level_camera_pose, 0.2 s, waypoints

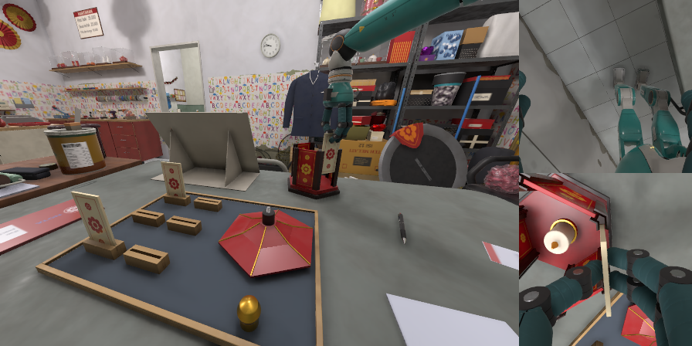R 223 77 529, 1 100 -4, 38 -4 -92, 0, tips 0 -8 145, 12 7 146, -12 8 146. L -396 -61 -38, 0 100 0, 70 0 72, 126, tips 0 75 145, 12 -74 147, -12 -74 147. Base. Head -46 20. Camera 271, 0 34 94, 100 0 0
R556519382501600496538496408000t500500500i500500500m500500500 L401485241500600500570500572126t500500500i500500500m500500500 B500500500 E500500

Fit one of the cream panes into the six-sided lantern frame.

R556526382501600496538496407000t500516492i500489495m500488494
